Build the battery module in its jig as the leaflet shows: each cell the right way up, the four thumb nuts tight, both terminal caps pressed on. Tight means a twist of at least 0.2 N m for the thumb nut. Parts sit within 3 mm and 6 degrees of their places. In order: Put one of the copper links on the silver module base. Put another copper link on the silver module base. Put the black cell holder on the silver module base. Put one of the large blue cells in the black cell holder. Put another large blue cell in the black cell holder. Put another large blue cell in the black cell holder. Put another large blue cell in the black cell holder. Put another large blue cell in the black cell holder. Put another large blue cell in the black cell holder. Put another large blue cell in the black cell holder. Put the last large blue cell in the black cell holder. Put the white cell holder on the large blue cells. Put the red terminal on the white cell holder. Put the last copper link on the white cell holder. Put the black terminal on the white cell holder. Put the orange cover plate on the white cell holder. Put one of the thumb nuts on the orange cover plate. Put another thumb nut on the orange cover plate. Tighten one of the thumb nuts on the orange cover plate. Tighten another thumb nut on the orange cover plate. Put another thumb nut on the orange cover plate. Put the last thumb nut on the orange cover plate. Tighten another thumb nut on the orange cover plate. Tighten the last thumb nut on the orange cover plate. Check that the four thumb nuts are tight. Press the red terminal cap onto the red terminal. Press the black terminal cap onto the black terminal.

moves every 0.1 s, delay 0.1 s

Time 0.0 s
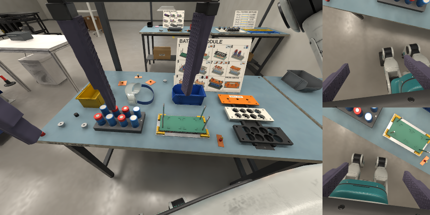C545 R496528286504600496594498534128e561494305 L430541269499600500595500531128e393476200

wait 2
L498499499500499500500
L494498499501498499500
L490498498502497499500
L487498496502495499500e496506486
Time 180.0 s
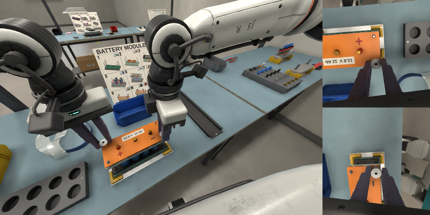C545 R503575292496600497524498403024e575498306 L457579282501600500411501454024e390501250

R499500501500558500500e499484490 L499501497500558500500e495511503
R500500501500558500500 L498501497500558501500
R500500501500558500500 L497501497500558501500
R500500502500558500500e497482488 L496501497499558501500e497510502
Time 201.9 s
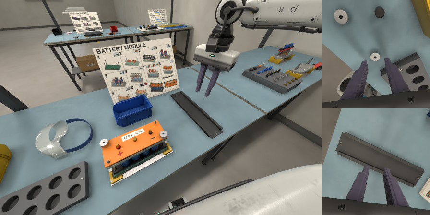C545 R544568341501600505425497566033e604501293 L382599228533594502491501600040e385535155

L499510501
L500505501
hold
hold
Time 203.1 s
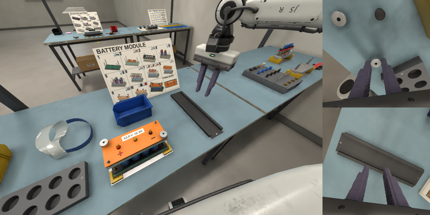C545 R544568341501600505425497566033e604501293 L382601229533594502491501600024e384535155

L530471521e488504517
L537475527
L541480530
L543484531
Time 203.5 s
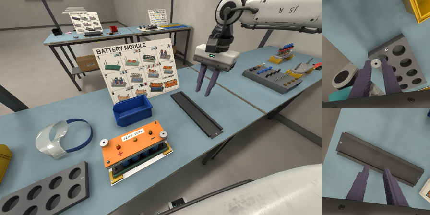C545 R544568341501600505425497566033e604501293 L393591236532595501491502600024e380536161

L543487531
L543487532
L543487531
L543487530
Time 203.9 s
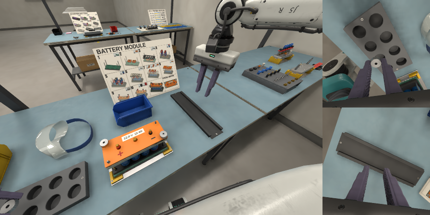C545 R544568341501600505425497566033e604501293 L412584250532595501492502600024e371533179

L543488529
L543487529e497489560
L544486529
L543486531
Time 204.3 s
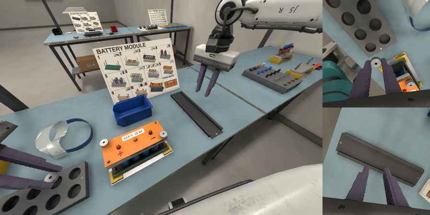C545 R544568341501600505425497566033e604501293 L433577265532595501492502600024e366530204

L543487533
L544488533
L545488532e524482554
L544488532
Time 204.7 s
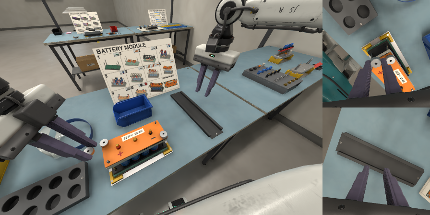C545 R544568341501600505425497566033e604501293 L450573277533595500492502600024e372524232

L542487532
L542488532
L542488533
L542490533
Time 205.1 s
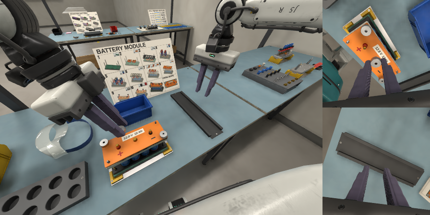C545 R544568341501600505425497566033e604501293 L472566292533594500492503600024e386517253

L542494531
L539507529
L534520526e531504521
L521526516
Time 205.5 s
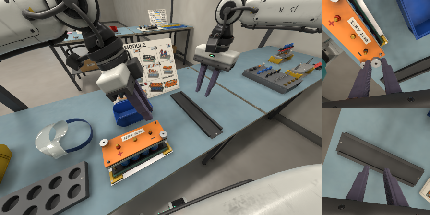C545 R544568341501600505425497566033e604501293 L490567305533595500492503600024e403514268

L508523507
L501514502
R500500500 L499505501
hold
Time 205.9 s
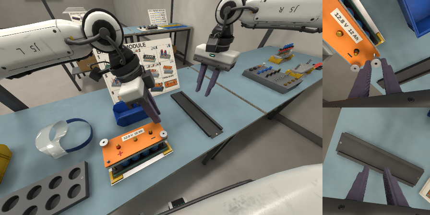C545 R544568341501600505425497566033e604501293 L494575308533594501491502600024e408517271

hold
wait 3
L499500501
hold
hold
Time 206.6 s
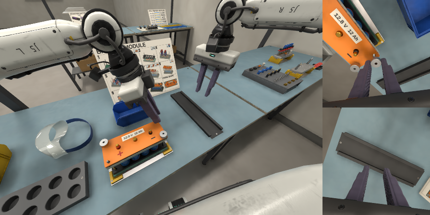C545 R544568341501600505425497566033e604501293 L494575308533594501491502600024e408517271

hold
L500503497
L501506495
L500507497
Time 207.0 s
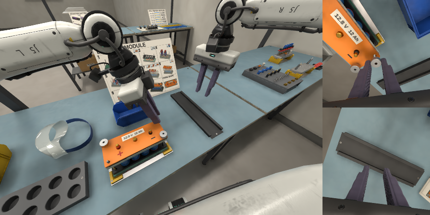C545 R544568341501600505425497566033e604501293 L494576307533594501491502600024e408518271

L500507498
L500507499
R499500500500498500500 L500508498499500500515
R495501498500490500500 L500509498499501500512
